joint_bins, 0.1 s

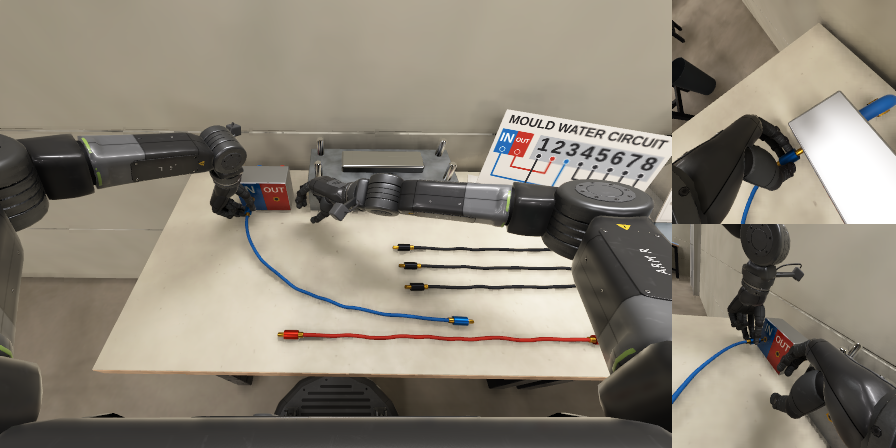R joints 74 28 -98 93 -137 18 -123, 498 69 89, 4 47 -88, 73 60 34, 34, tips 14 23 125, 24 71 125, 6 72 125, -10 40 66, -21 39 60. L joints 91 37 -113 82 -100 74 -39, 537 240 53, 10 -40 -91, -2 -92 40, 13, tips 16 -32 124, 23 -60 125, 6 -60 125, -10 -43 56, -22 -42 51. Torso joints 369. Base. Head 0 52. Camera 70 1 593, 61 0 -79, 0 -100 0

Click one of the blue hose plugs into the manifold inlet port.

128 128 128 128 128 128 128 89 128 128 128 128 128 128 128 128 128 128 128 128 128 128 128 128 127 128 125 129 128 126 1 128 128 128 128 128 128 128 128 128 128 128 128 128 128 128 128 128 128 128 128 128
